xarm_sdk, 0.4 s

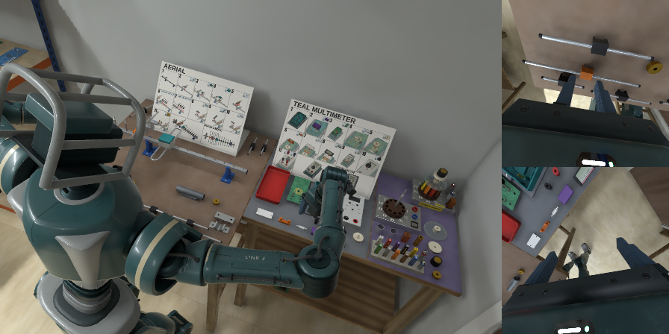R 459 -440 182, 0 0 -100, -39 -92 0, 110. L 286 353 55, -26 -6 -97, 21 -98 0, 36. Base. Camera -242 -517 1056, 64 30 -71, 52 -85 11
right.set_servo_cartesian([459.2, -439.9, 182.0, -179.9, 0.2, -22.7])
right.set_gripper_position(850)
left.set_servo_cartesian([286.4, 353.5, 55.1, 179.8, 15.2, 11.8])
left.set_gripper_position(276)
base.move(0.0, 0.0, 0.0)

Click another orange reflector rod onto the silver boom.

right.set_servo_cartesian([459.3, -439.8, 182.0, -179.9, 0.3, -22.7])
left.set_servo_cartesian([288.1, 353.5, 39.1, 179.8, 15.1, 11.7])
